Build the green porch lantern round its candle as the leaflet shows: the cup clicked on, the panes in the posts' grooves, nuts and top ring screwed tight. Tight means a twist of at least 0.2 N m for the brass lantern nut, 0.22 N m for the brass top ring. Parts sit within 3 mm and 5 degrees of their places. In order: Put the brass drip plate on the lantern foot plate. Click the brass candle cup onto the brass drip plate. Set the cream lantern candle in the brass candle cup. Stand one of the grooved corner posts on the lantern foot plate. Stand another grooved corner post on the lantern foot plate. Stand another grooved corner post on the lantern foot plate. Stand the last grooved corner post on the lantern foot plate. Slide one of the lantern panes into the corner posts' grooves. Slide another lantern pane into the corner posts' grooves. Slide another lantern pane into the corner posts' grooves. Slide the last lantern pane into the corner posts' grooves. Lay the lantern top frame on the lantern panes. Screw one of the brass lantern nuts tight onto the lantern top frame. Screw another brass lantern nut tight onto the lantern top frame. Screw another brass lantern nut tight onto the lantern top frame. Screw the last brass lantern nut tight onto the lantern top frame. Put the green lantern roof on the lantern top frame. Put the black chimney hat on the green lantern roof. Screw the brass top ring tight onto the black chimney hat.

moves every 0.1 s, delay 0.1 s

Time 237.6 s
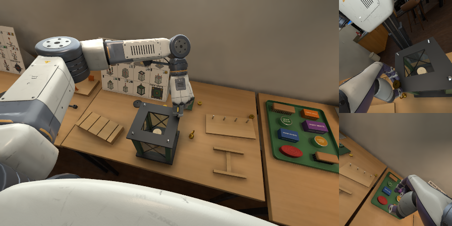C555 R619588296500600500526500597022t515521624i515573625m506543574r490540566l479540559e633548192 L506618336500600500484500599021t518471624i524435625m507435625r490458556l478458551e431560333 E514555

hold
L500500500500495499500t499502500r500502503l500500503
Lt499502500i500499500m500499500r500501506l501502505
Lt499501500r500501505l500501503
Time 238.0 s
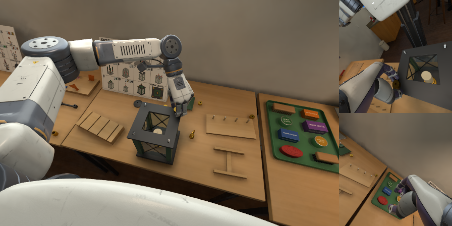C555 R620587296500600500526500597022t515521624i515573625m506543574r490540566l479540559e635548192 L506618336500600500457500590029t517475624i524431625m507431625r490459557l478458552e425560332 E514555

Lt499501500l501502505
Lr500500502l501502503
L498500500r500500502
Lr500500502l500500502
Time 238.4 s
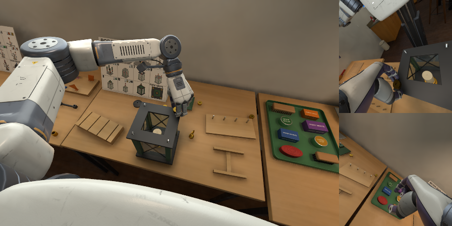C555 R620587296500600500526500597022t515521624i515573625m506543574r490540566l479540559e634548192 L506618336500600500457500590030t516476624i524431625m507430625r490460562l479461558e424560332 E514555

Lr500500502
Lr500500502
Lr500500502
hold
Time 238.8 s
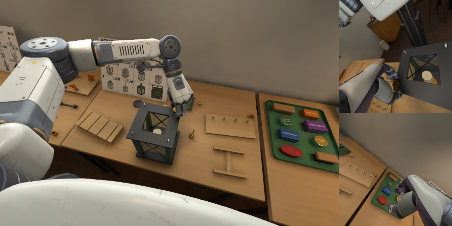C555 R620587296500600500526500597022t515521624i515573625m506543574r490540566l479540559e634548192 L505618336500600500457500590030t516476624i524431625m507430625r490460565l478461560e424560332 E514555

L500500500500493500500
L500500500500473500500
L499500500500454500500e461495487
L499500499500446500500
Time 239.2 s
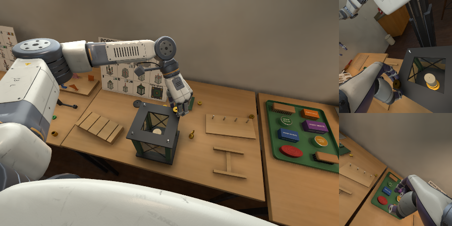C555 R619587296500600500526500597022t515521624i515573625m506543574r490540566l479540559e634548192 L505618336499600500437499577030t516476624i524431625m507430625r490460566l478461560e420560330 E514555

L499499499500446499500e464483485
L500499499500453499500
L501499500501459499500e482478492
L501500500500463500500
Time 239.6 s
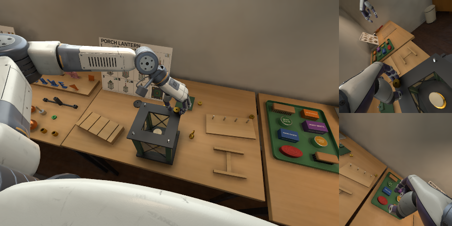C555 R620587296500600500526500597022t515521624i515573625m506543574r490540566l479540559e634548192 L505618336499600500401499517031t516476624i524431625m507430625r490460566l478461560e406554325 E514555

L500500500500465500500e494483497
L500500499500466500500
L500500499500466500500
L500500500500463500500
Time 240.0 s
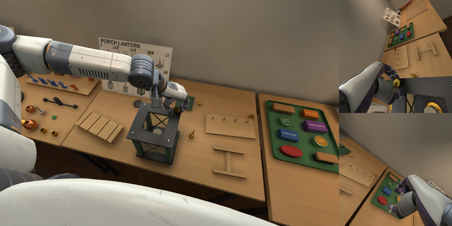C555 R620587296500600500526500597022t515521624i515573625m506543574r490540566l479540559e634548192 L505618336499600499408499462031t516476624i524431625m507430625r490460566l478461560e403549324 E514555

L501499501501458500500
L501500501501452500500e524515512
L501500501501448500500
L501500500501444500500e549513519
